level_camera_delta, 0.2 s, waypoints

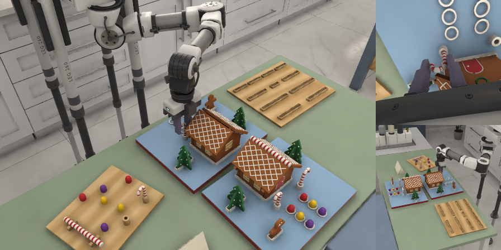R -17 702 738, -1 100 0, 73 1 68, 29. Base. Camera 781, 0 68 73, 100 0 0

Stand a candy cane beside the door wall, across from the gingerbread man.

R500499500501501500513 B500499500
